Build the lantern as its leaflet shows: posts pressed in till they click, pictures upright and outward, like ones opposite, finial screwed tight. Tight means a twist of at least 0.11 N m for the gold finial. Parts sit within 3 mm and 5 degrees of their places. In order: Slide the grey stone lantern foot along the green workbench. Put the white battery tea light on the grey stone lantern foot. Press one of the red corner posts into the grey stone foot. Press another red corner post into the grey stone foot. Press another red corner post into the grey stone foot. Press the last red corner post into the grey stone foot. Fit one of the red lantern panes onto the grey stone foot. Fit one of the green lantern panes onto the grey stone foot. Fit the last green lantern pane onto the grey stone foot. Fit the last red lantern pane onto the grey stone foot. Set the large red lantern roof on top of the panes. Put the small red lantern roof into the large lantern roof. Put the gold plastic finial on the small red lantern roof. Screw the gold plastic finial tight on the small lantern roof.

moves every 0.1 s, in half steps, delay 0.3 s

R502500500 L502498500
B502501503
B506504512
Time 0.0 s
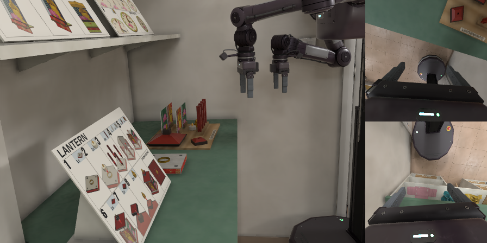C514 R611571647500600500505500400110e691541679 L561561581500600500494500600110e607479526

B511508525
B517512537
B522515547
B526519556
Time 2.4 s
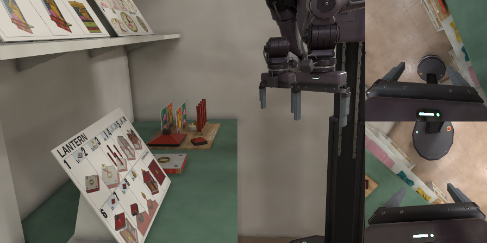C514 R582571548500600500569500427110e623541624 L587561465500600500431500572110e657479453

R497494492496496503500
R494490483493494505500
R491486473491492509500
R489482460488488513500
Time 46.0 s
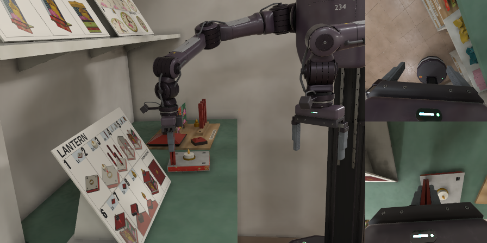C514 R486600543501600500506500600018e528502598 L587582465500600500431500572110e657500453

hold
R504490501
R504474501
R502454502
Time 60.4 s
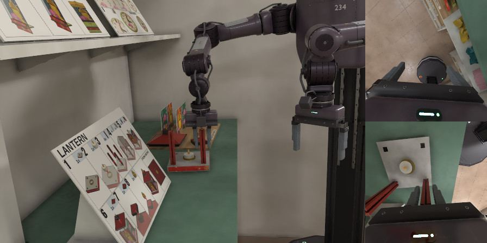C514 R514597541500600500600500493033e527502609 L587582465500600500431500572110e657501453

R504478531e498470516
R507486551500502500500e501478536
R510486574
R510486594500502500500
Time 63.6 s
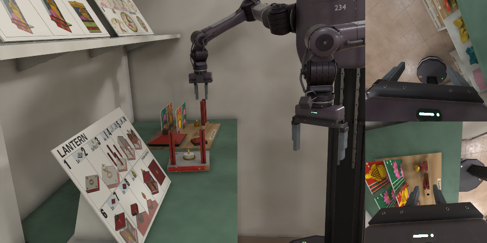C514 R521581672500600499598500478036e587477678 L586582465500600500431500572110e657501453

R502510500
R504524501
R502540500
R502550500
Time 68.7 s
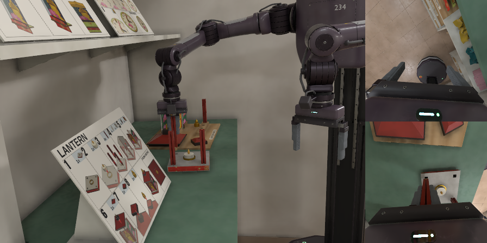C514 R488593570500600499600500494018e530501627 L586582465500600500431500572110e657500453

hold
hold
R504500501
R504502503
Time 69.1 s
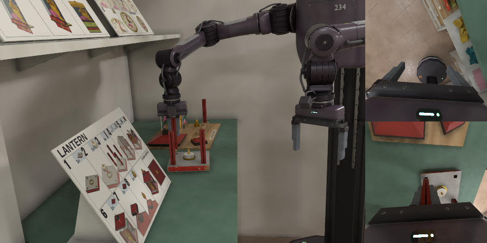C514 R488595570500600499600500494018e530501627 L587582465500600500431500572110e657500453

R504504503
R504506501
R504508501
R504510501
R504510501
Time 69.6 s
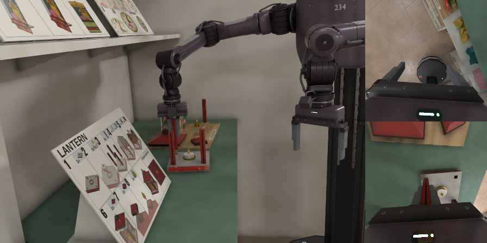C514 R488596570500600499600500494018e530502627 L587582465500600500431500572110e657501453

R502510500
R502508500
R502508500
R504508501
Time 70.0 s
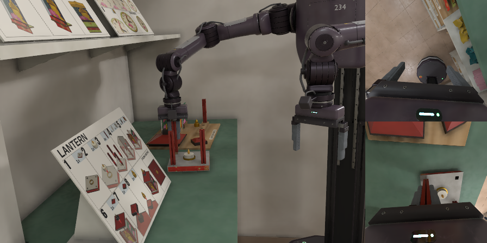C514 R488599570500600499600500494018e530503626 L586582465500600500431500572110e657501453

R504508501
R502498500
hold
hold
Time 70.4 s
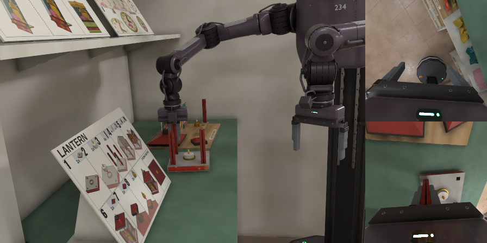C514 R488600570500600499600500493018e530503625 L587582465500600500431500572110e657500453

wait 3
R504496501
R504494501
hold
hold
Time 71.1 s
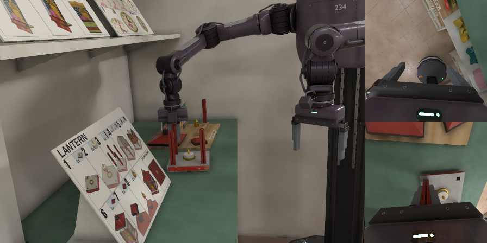C514 R488600570500600499600500493018e530503626 L587582465500600500431500572110e657501453

hold
hold
hold
R504496501
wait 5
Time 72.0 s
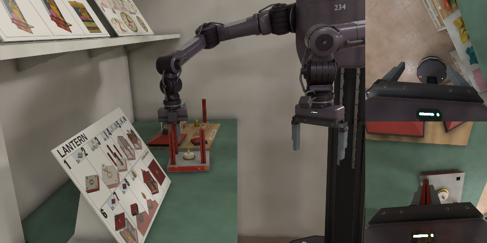C514 R488600570500600499600500493018e530503626 L586582465500600500431500572110e658500453

hold
hold
R504498501500500500515
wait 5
R502494500
R502480500
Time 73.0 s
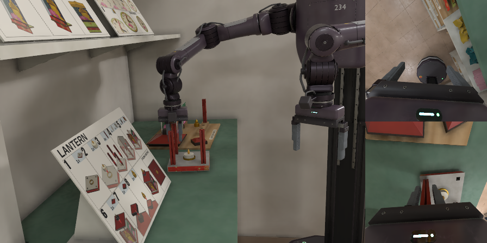C514 R489600570500600499600500493033e530503626 L587582465500600500431500572110e657501453

R502462500
R502452502
R503450504
R505462511
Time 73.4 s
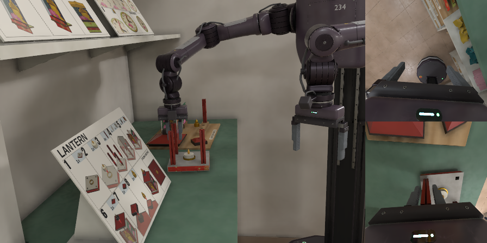C514 R488596570500600499600500494033e530502627 L586582465500600500431500572110e657501453

R505474521500502500500
R511484542
R516488563500504500500
R521490585
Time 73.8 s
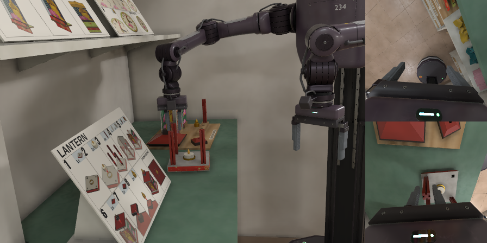C514 R489588574500600499600500493033e531499630 L587582465500600500431500572110e657501453

R525490600500504500500
R527492602500506500500
R527494600500506500503
R525494600
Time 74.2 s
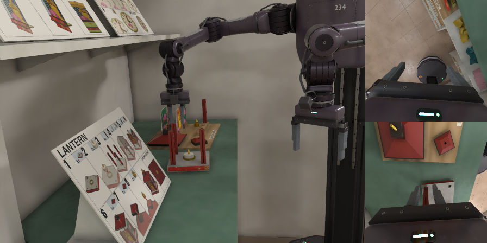C514 R492586590500600499600500490033e538497646 L586582465500600500431500572110e657501453

R525492600500502500500
R527490602502504500500
R531492605
R533492601500502500500e557488544
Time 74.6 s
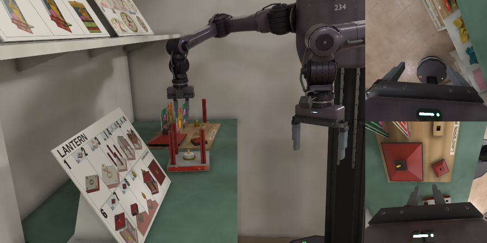C514 R498585613499600499599500487033e550492660 L587582465500600500431500572110e657501453

R537490600
R544486593
R551484591
R548482595
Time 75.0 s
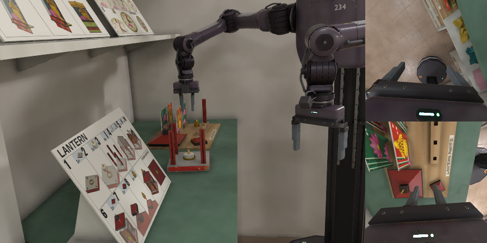C514 R506583638499600500599501485036e564488671 L587582465500600500431500572110e657500453

R541482600500502500500e560482520
R537484600500504500500e554488515
R533486599500504500500e543488510
R530488597500504500500e537486507
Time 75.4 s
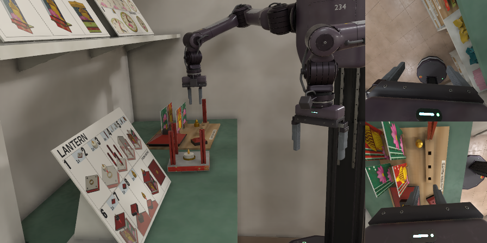C514 R515580659499600499599500484036e580483678 L587582465500600500431500572110e657501453

R526492590500506500500e526488503
R525496572500506500500e518494502
R519498555502504500500
R513506536502504500500
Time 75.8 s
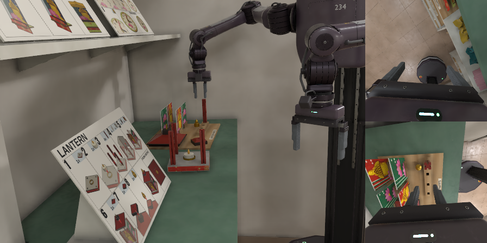C514 R521578679500600499598500481036e589480679 L587582465500600500431500572110e657501453

R510512519
R505512507
R504510501
R502504498
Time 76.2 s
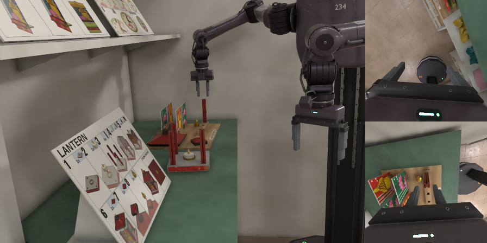C514 R524580686500600500598500479036e591480680 L587582465500600500431500572110e657500453

R502500498
hold
hold
R504510499
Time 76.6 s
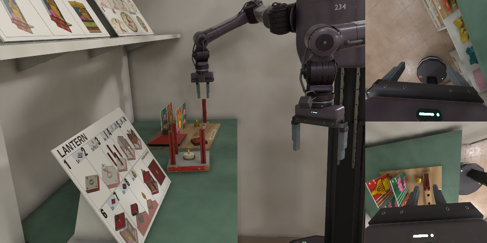C514 R524581686500600500598500479036e591480680 L587582465500600500431500572110e657500453

R504522499
R504540499
R502552498
R504552499
R504546499
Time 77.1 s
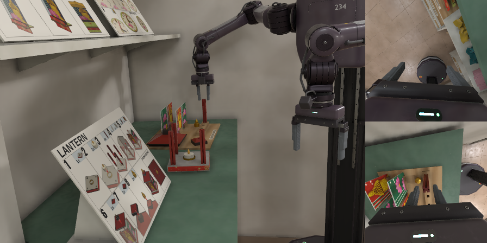C514 R524587686500600500598500479036e589482680 L587582465500600500431500572110e657500453

R504536499
R504526501e488518498
R504516501
R502512500
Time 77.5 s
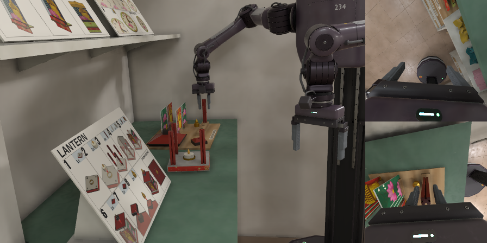C514 R524597685500600500598500479036e585485679 L586582465500600500431500572110e657500453

hold
hold
hold
R504498501500502500464
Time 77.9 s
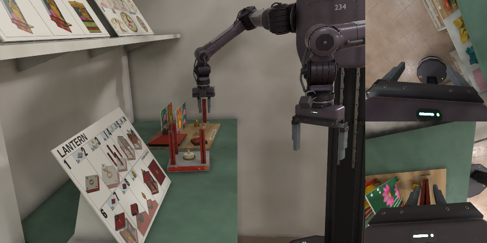C514 R524600685500600500598500479036e585487679 L587582465500600500431500572110e657501453

hold
hold
hold
hold
hold
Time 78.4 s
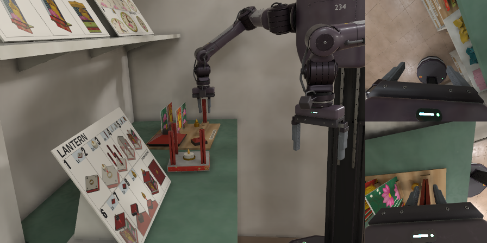C514 R524600686500600500597500478036e585487679 L587582465500600500431500572110e657501453

hold
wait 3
R504482499
R502468498
R503468490500498500500
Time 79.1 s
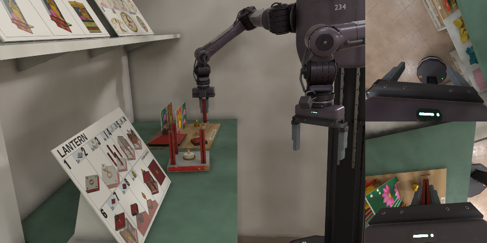C514 R524600686500600500597500478018e585487679 L587582465500600500431500572110e657501453

R503474480
R498482457
R494488435500498500500
R495492413e490510499
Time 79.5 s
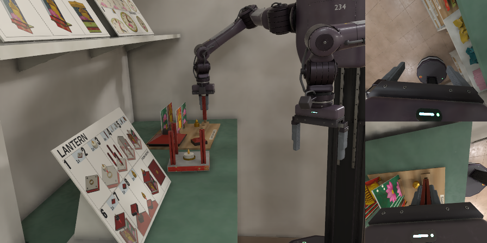C514 R524594683500600500598500479018e587484680 L587582465500600500431500572110e657501453

R495492399500498500500e484514498
R496492393500498500500
R496494393498496500500
R494496392
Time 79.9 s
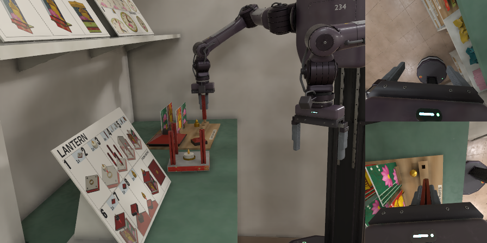C514 R523593668500600500598500480018e585486679 L586582465500600500431500572110e657501453

R492494392500498500500
R494492392500496500500
R496492393500494500500e437522474
R498492393500492500500
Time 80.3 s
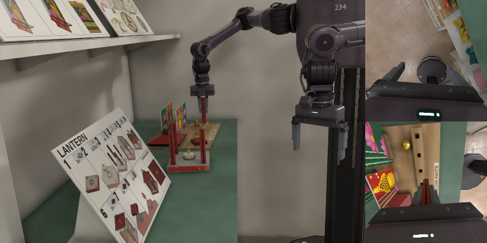C514 R521592645500600500598500482018e576488677 L587582465500600500431500572110e657501453

R496494395500490500500
R496498395500490500500
R496500391
R496500391498496500500
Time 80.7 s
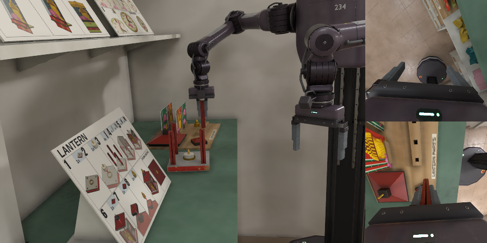C514 R519590621500600500599500487018e562491670 L586582465500600500431500572110e657500453

R498500393
R497500397500498502500
R497500403500498502500
R497500417
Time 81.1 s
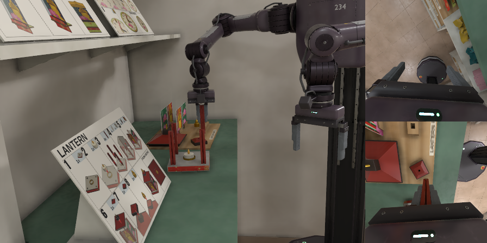C514 R517591597500600500600500491018e546494656 L586582465500600500431500572110e657500453

R501500432498498500500
R503500448
R501502462
R501504474
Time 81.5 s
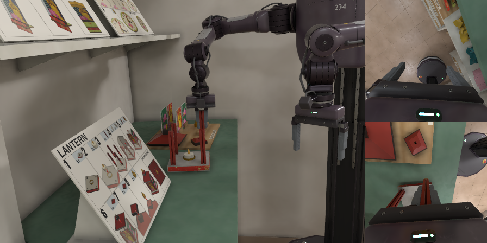C514 R516592577500600500600500492018e536496642 L586582465500600500431500572110e657500453

R502506484
R503508492
R504508499
R504506501e494496485
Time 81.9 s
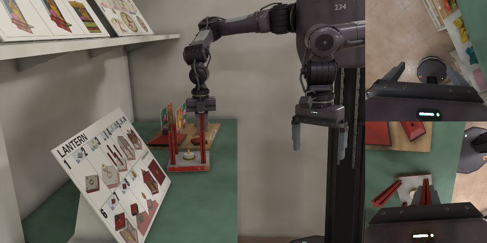C514 R516593569500600499600500493018e533497636 L587582465500600500431500572110e657500453

R502504500e495496489
hold
hold
hold
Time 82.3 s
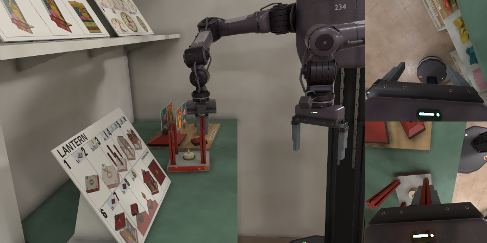C514 R516595568500600499600500493018e533497635 L587582465500600500431500572110e657501453

R504500501
R504502503502500500500
R504504503
R502506500
R502508498
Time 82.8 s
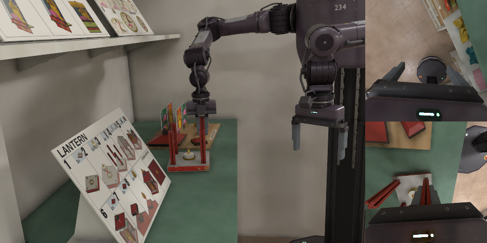C514 R516595569500600500600500493018e532497635 L587582465500600500431500572110e657501453

R502508498
R502508500
R502510502
R502510502
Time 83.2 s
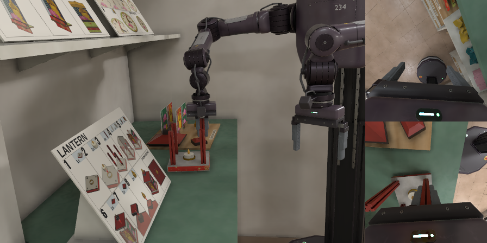C514 R516597568500600500600500493018e532498634 L587582465500600500431500572110e657501453

R502510500
R504510501
R504510501
R502508500
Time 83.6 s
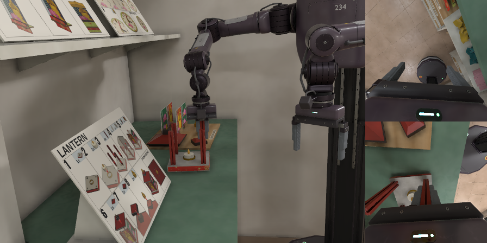C514 R516600568500600500600500493018e532499633 L587582465500600500431500572110e657501453

R502498500
hold
hold
hold
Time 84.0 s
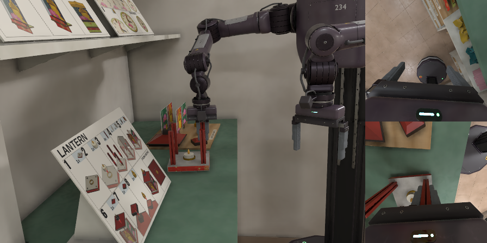C514 R516600568500600500600500493018e532499633 L587582465500600500431500572110e657501453

hold
hold
R502496502
hold
R502494502
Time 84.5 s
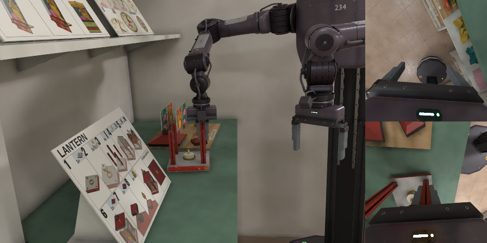C514 R516600568500600500600500493018e532499633 L587582465500600500431500572110e657501453

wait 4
R504498501500500500500
hold
hold
hold
R504498501500500500515
